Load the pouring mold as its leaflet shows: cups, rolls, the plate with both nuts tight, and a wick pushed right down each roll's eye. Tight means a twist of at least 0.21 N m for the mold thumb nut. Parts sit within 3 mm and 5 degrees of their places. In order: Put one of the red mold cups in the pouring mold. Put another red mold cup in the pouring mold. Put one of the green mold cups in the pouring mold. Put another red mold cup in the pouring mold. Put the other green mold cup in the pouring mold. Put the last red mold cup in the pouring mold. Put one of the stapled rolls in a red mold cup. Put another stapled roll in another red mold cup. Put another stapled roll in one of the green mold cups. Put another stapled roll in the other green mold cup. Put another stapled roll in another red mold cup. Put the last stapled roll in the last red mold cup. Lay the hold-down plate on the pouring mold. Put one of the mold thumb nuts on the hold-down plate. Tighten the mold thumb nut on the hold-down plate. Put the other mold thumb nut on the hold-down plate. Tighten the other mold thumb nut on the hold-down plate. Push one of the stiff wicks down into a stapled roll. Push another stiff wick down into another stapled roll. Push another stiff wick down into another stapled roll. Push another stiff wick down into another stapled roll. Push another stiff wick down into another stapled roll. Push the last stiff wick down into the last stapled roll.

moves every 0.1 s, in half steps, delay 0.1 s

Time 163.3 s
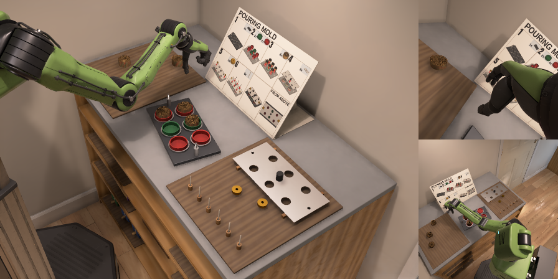C543 R485747611500600500574500567064t515508625i524586625m506586625r490540566e430720535

B500500528
R498500502 B500500545
R496500504 B500500556
B500500558
B500500552
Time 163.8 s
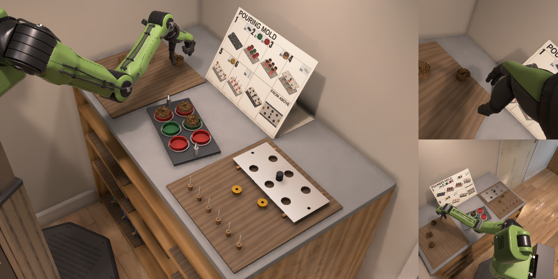C543 R468747630500600500564500577064t515508625i524586625m506586625r490540566e425720545

B500500538
B500500519
R502500498
R504500498
hold
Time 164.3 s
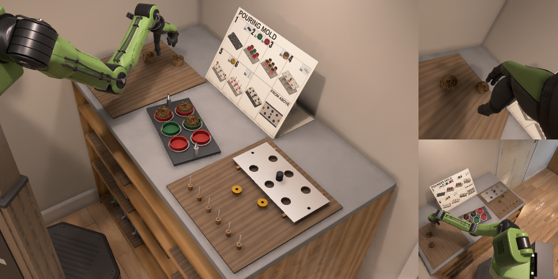C543 R456747641500600500557500582064t515508625i524586625m506586625r490540566e420720554

hold
hold
R514506519500500500500
R532516537
R541532548
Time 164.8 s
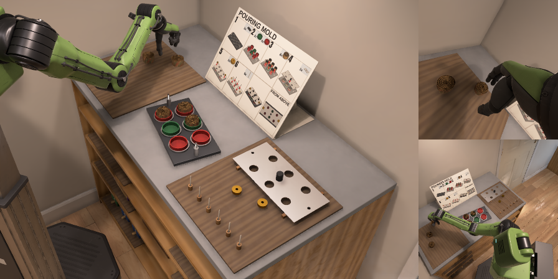C543 R459748643500600500557500582064t515508625i524586625m506586625r490540566e420719555

R541546548
R534550536
R523544524
R511526511
hold
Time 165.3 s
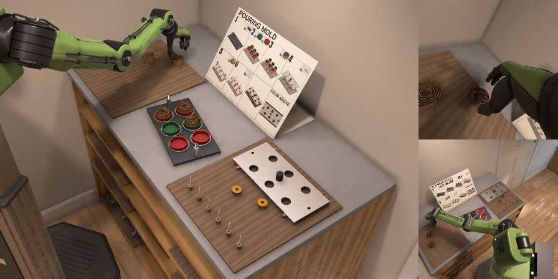C543 R467759653499600500557501582064t515508625i524586625m506586625r490540566e424706565

R500502500
R500502498
hold
hold
R498524500500498500500
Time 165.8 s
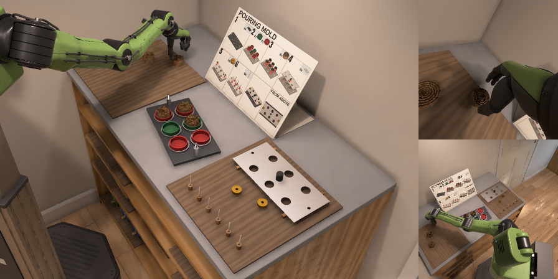C543 R467760653500600500557500582064t515508625i524586625m506586625r490540566e424706566

R496544500500496498500t500504500i500495500m500496500
R496536500m500495500
Rt500504500i500495500
R500500500500500500500t500504500i500495500m500495500
Rt500504500i500495500m500495500
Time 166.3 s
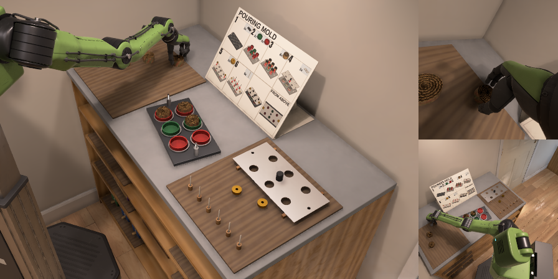C543 R467766653500600500555500583055t515511625i524581625m506582625r490540566e424705566

Rt500504500i500495500m500495500
Rt500504500i500495500m500495500
Rt500504500i500495500m500495500
Rt500504500i500495500m501495500
Rt500503500i500499500m500499500
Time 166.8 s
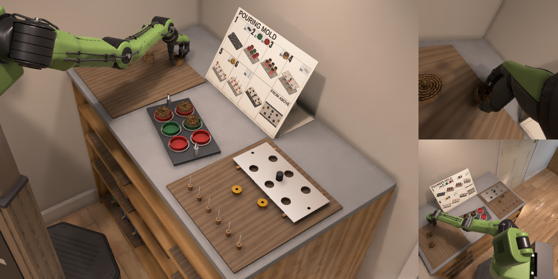C543 R467766653500600500555500583044t515515625i524574625m506575625r490540566e424705567

Rt501510498i499497499m500497499r500500498
Rt501517497i499494499m500494498r500500497
Rt501518497i499492499m500493498
Rt501518497i499490498m500490497r500500497
Rr500500497
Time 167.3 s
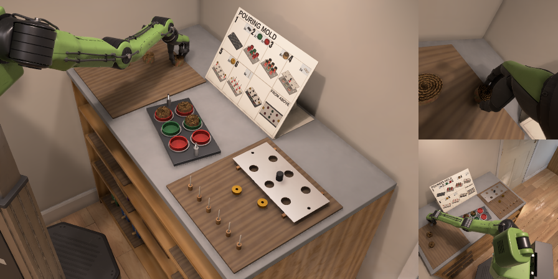C543 R467766653500600500555500583041t515518624i524574626m506575625r490541563e424705567

Ri499490498
Rr500501497
R498494500
R498468500500502500500
R500440498r500501497
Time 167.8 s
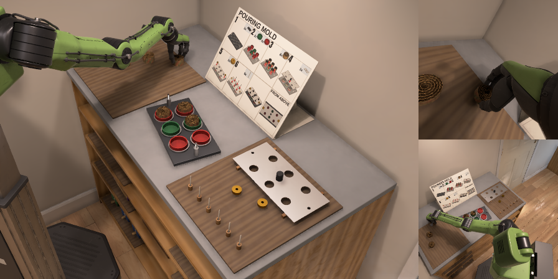C543 R467765653500600500555500583041t515517624i524573625m506574625r490541559e424705566

R498420486500504500500
R495418468500508500500
R491444437500512500500
R486474409498516500500
R482494393498518502500
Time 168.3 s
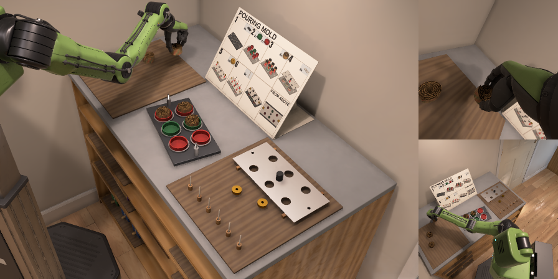C543 R465748643501600501561499579041t515517624i524573625m506574625r490542556e424713559

R482498389498518500500
R482502389498518500500
R482502389498520500500
R484502391498522502500
R484502391498524502500
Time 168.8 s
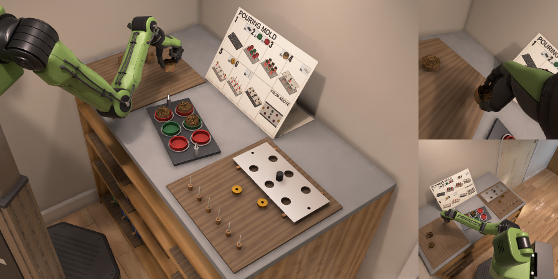C543 R461747614501600501574499567041t515517624i524573625m506574625r490542556e425729535

R484504389498526502500
R484502389498526500500
R484502391498528500500
R482502395498530500500
R486502409498526500500
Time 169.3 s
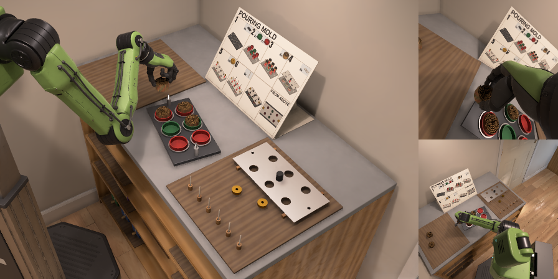C543 R456747585500600501588499548041t515517624i524573625m506574625r490542556e429733510

R490502431498522500500
R494502462
hold
hold
hold
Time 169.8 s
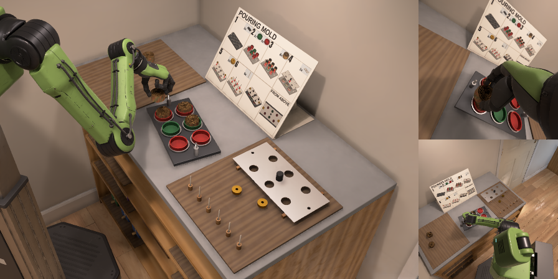C543 R454747573500600500593500537041t515517624i524573625m506574625r490542556e432731497

R500500500 B500500499
B500500489
B500500472
R502500498500502500500 B500500454
R502500496 B500500445
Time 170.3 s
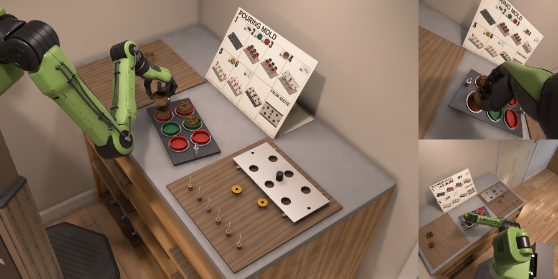C543 R458747567500600499595500531041t515517624i524573625m506574625r490542556e431731494

B500500446
B500500458
B500500477
hold
R498500504
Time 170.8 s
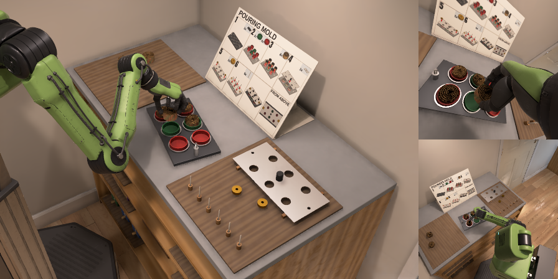C543 R467747549500600500599500516041t515517624i524573625m506574625r490542556e429731479

hold
hold
hold
hold
hold
hold
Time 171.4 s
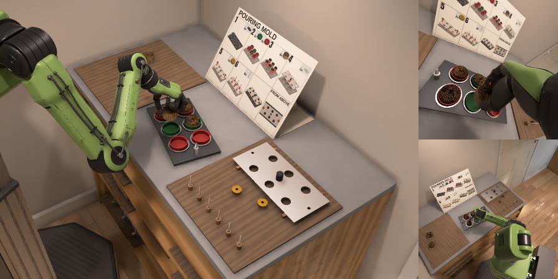C543 R466747550500600500599500517041t515517624i524573625m506574625r490542556e429731480

hold
R500500500500500500500
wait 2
R498524500500494500500
R498548500500488500500
R500554500500486500500
R500548500502486500500
R500538500502490500500t502518497r500501500
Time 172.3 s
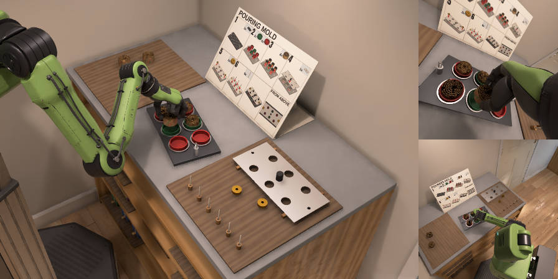C543 R466755550500600499597500524041t515517624i524573625m506574625r490542556e426732476

R498528500500492500500
R498524500500494500500
R500522500500494500500t501514498i499493499m500493499
R500512500t500505500i500498500m500498500
R500504500t500499500i500501500m500501500
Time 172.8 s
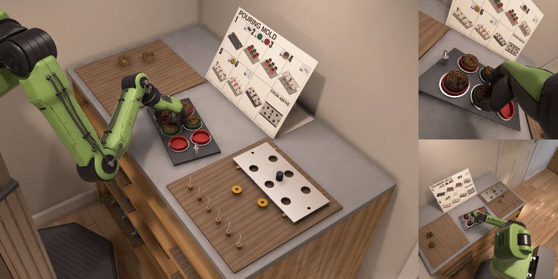C543 R466763550500600500595500531041t516517624i524573625m506574625r490543556e423732472

Rt500498500i500502500m500502500
Rt500497500i500504500m500504500
Rt500497500i500504500m500505500
Rt500494500i500508500m500509500r500498504
Rt500496500m500509500r500497506
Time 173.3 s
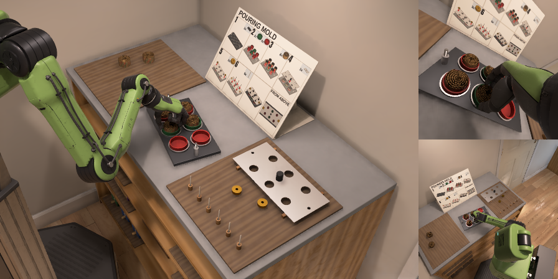C543 R466764550500600500595500531048t515513625i524577625m506577625r490543556e423732472

Rt500498500m500505500r500497507
Rm500501500r500499506
Rm500498500r500500504
hold
Ri499500500m500499500r500500501
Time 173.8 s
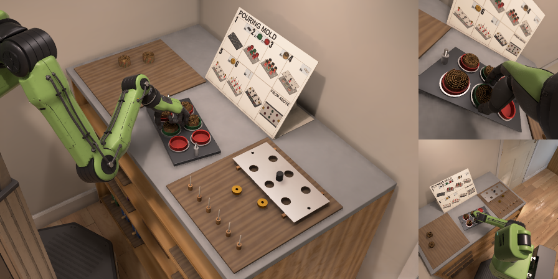C543 R466764550500600500595500531059t515510625i524583625m506584625r490540565e423732472

hold
hold
R500468500500508500500
R498438504500514500500
R494424523500506500500
R489430544500492500500t500497500i500503500m500503500
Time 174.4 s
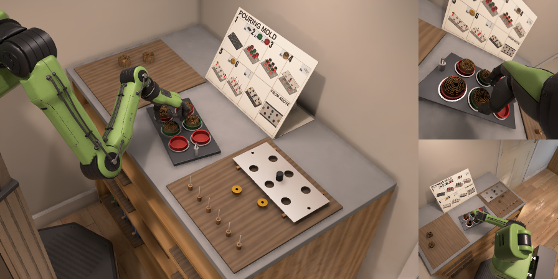C543 R466756551500600500597500526058t515510625i523583625m506583625r490540566e425732475

R482452570500472500500
R476480589500458500500
R471496602500452500500
R469500606500452500500
R470500608500456500500
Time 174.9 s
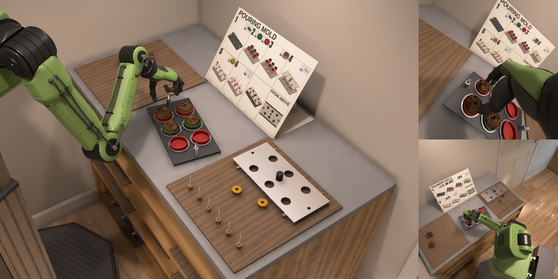C543 R460747572500600500584500554064t515507625i523586625m506586625r490540566e421737496

R470500608500458500500
R469500606502462500500
R469500606502464500500
R469500606502466500500
R470500608502468500500
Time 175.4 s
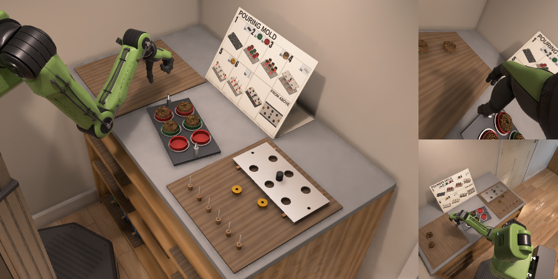C543 R453747600500600500559500581064t515507625i523586625m506586625r490540566e412736521

R470500608502470500500
R469500606500472500500
R469500606500474500500
R469500606502478500500
R469500606502480500500
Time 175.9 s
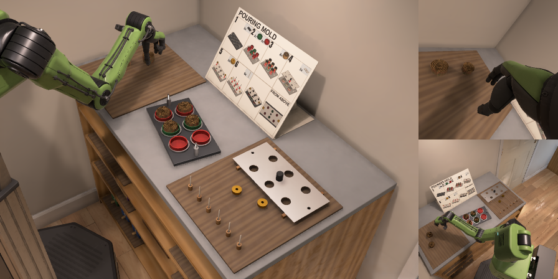C543 R445747629500600499535501594064t515507625i523586625m506586625r490540566e408726543

R471500602502482500500
R475500587502488500500
R483502564502492500500
R490502535
hold
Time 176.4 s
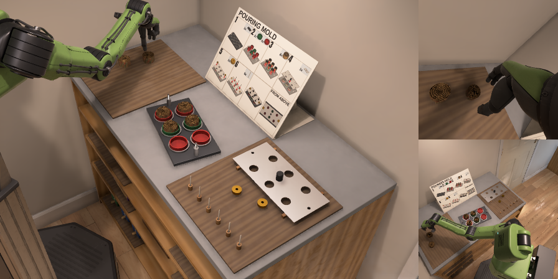C543 R439747651500600500523500597064t515507625i523586625m506586625r490540566e408710560

hold
hold
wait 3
R502500500
hold
hold
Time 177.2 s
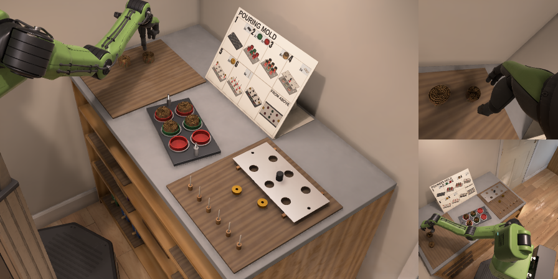C543 R439747652500600500523500597064t515507625i523586625m506586625r490540566e408709561

hold
B500500502
B500500509
B500500514
B500500511
hold
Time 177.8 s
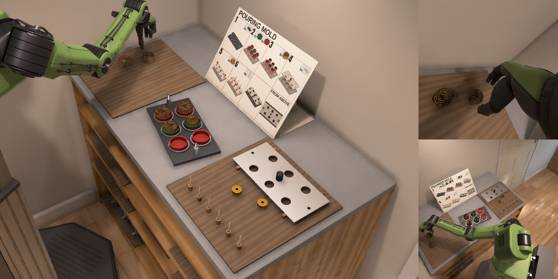C543 R436747654500600501521499598064t515507625i523586625m506586625r490540566e407709562

hold
R502500498
hold
hold
hold
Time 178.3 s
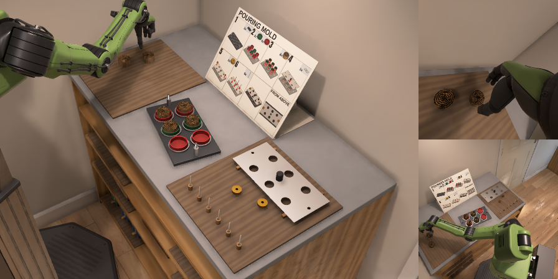C543 R435747654500600500520500598064t515507625i523586625m506586625r490540566e407709562

R503526508500502500500
R507552513
R510560517500502500500
R508550517500504500500
R505530510
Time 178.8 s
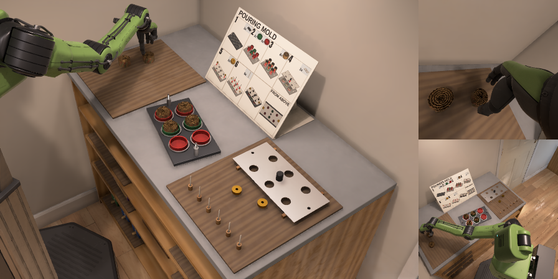C543 R436757657500600500522500598064t515507625i523586625m506586625r490540566e408707564

hold
R500500500
hold
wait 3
R496498500
hold
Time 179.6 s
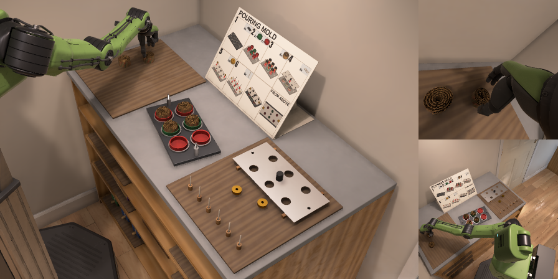C543 R436760658500600500523500597064t515507625i523586625m506586625r490540566e410704565

hold
hold
R498524502
R496544502t500503500i500496500m500496500
R498534502t500504500i500495500m500495500
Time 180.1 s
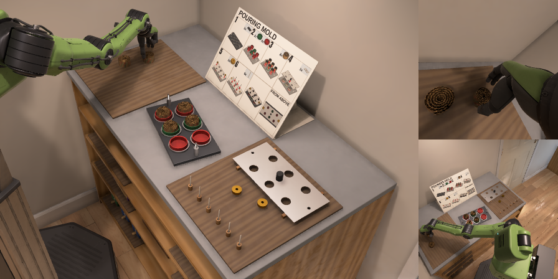C543 R436763658500600500523500597064t515507625i523586625m506586625r490540566e410704566

R500512500m500495500
Rt500504500i500495500m500495500
Rt500504500i500495500m500495500
Ri500495500m500495500
Rt500504500i500495500m500495500
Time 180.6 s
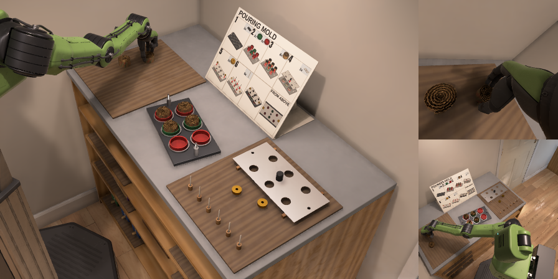C543 R436766658500600500523500597050t515513625i523578625m506578625r490540566e410702566

Rt500504500i500495500m500495500
Rt500499500i500495500m500501500
Ri500498500m500501500
Rt500508499i500498499m500497499
Rt501516498i500496499m500493498r500500497
Rt501520497i499493499m500491498
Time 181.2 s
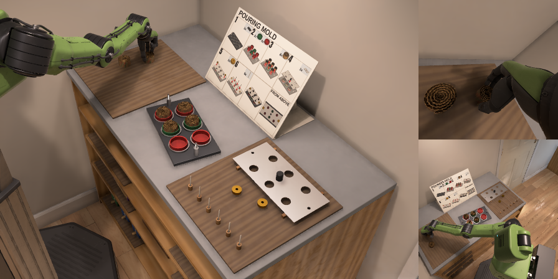C543 R436766658500600500523500597045t515514625i524573625m506576625r490540566e410702566

R500494500i499492499m500491498r500500497
R500468502500498500500t501518497i499490498m500490498r500500497
R500440500
R505420489r500500497
R513420472500502500500
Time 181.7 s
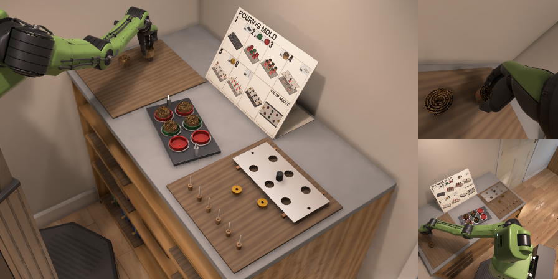C543 R436758658500600500522500598043t515516624i524573625m506575625r490540561e409704565

R528444443500510500500r500501497
R541474417498516500500
R550494404498520500500
R552498402498524500500r500501498
R549502400498528500500
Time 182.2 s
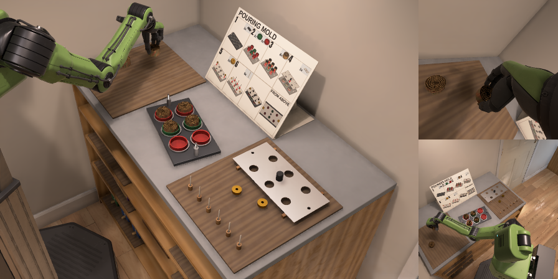C543 R445747640500600501534499594043t515516624i524572625m506575625r490541557e409717554

R551502400498530500500
R551502400498530500500r500501500
R553500400498532500500
R553502400498534500500
R554502402500536500500
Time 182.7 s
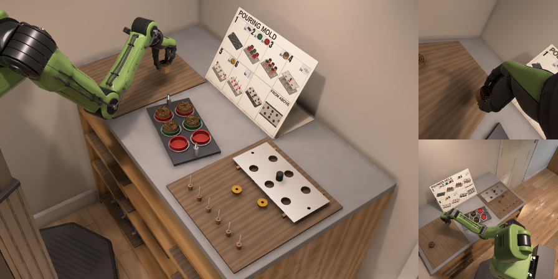C543 R458747614500600500558500581043t515516624i524572625m506575625r490543556e415729536

R551502400500540500500
R551500400498540500500
R551498400498542500500
R552498402498546500500
R550500404498548500500
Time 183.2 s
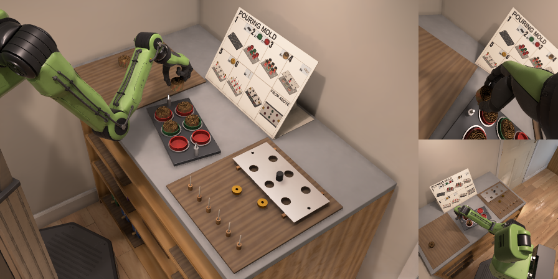C543 R471747587500600500584500554043t515516624i524572625m506575625r490543556e425733515

R548500408500548500500
R542500421500544500500
R531498438498536500500
R518498464498520500500
hold
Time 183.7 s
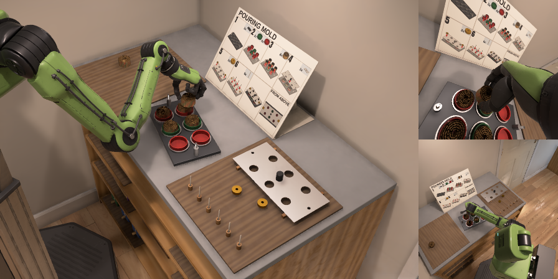C543 R481747567500600500598500519043t515516624i524572625m506575625r490543556e435730499

hold
R500500500500500500500
hold
B500500499
B500500489
B500500471
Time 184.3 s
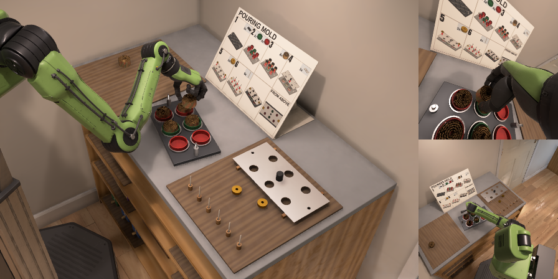C543 R482747567500600500598500518043t515516624i524572625m506575625r490543556e435729498

R500498498 B500500454
B500500446
R500500498 B500500449
R500500500500500500500 B500500461
B500500480
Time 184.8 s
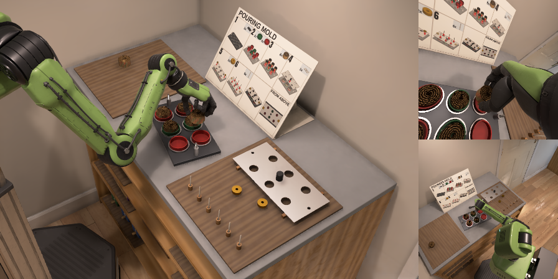C543 R490747544500600500600500502043t515516624i524572625m506575625r490543556e434729483

hold
R498500504
hold
R500500500t502518497m500490497
hold
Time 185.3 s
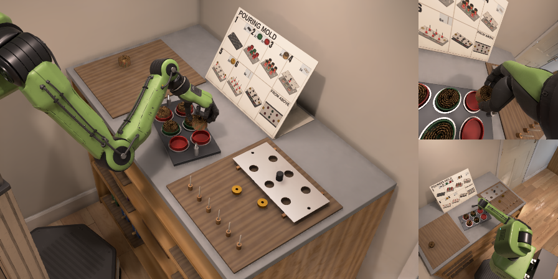C543 R491747540500600500600500499043t515516624i524572625m506575625r490543556e433729480

hold
hold
hold
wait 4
R500524502500496500500
R502548504500490500500
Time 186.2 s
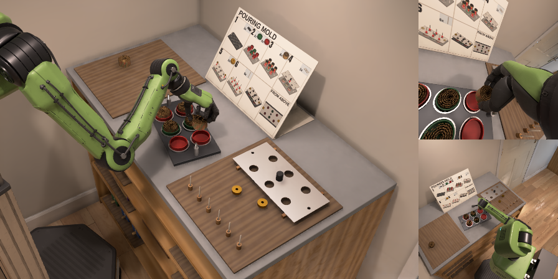C543 R492747540500600500600500499043t516516625i524572625m506575625r490543556e433729480

R502556504500488500500
R500550502500490500500
R500540500500492500500
R500530500
R500524500502496500500
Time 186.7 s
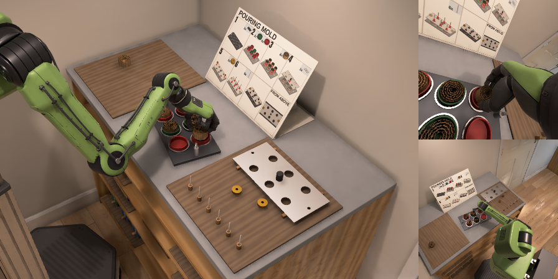C543 R492759540500600500600500508043t516516625i524572625m506575625r490543556e429731478

R500522500500496500500t500514498i499494499m500493498
R498514500t500505500i500498500m500497500
Rt500499500i500501500m500501500
Rt500498500i500502500m500502500
Rt500497500i500503500m500504500
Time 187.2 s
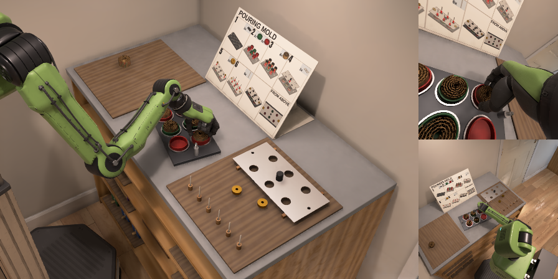C543 R492764540500600500599500510045t516514625i524573625m506575625r490543556e427732477

Rt500496500i500504500m500504500
Rt500495500i500509500m500508500r500498504
Rt499498500m500508500r500499505
Rm500507500r500499505
Rt499501500m500501500r500499506
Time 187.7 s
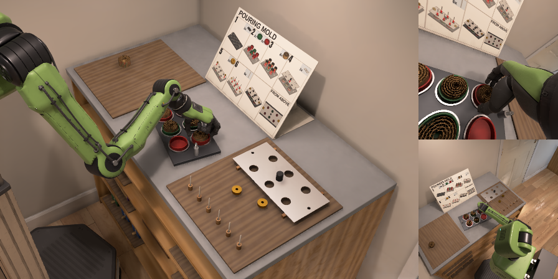C543 R492764540500600500600500510058t516509625i524582625m506583625r490541559e427732477

hold
Rm500498500
Rr500500502
Rr500500501
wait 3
R502500500
hold
hold
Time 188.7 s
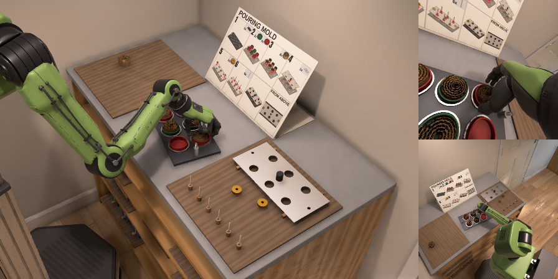C543 R492764540500600500600500510059t515510625i524583625m506584625r490540566e427732477

hold
R500466500500506500500
R496434498500512498500t500497500i500503500m500502500
R477422488500514498500
R453430475500512500500m500502500
R427456462
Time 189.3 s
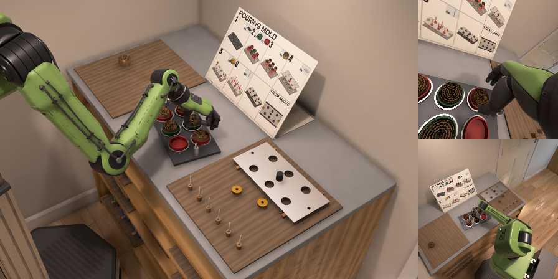C543 R490753539500600500600500503062t515508625i524586625m506585625r490540566e430731478

R408484452
R400500447498496502500
R400502447498490502500
R413502455500488500500
R432502467500490502500
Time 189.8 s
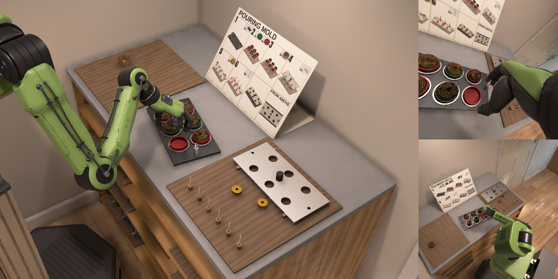C543 R468747527501600500600499504064t515507625i524586625m506586625r490540566e422731462

R462502484500494502500
R485502496
hold
hold
hold
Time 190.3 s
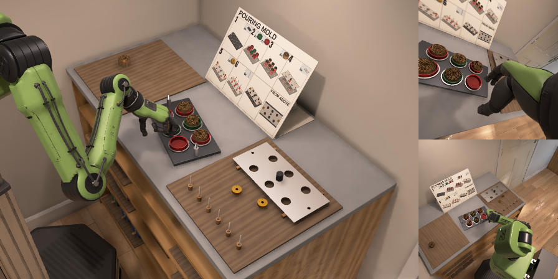C543 R459747522501600501600499508064t515507625i524586625m506586625r490540566e418729454

hold
B500500502
B500500508
B500500517
B500500526
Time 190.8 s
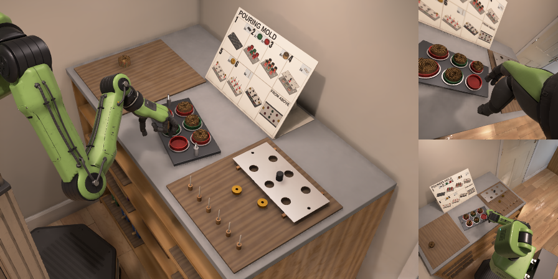C543 R458747523500600500600500509064t515507625i524586625m506586625r490540566e418730454

R500500502 B500500535
B500500544
R500500502498498500500 B500500552
B500500558
R498500502500500500500 B500500564
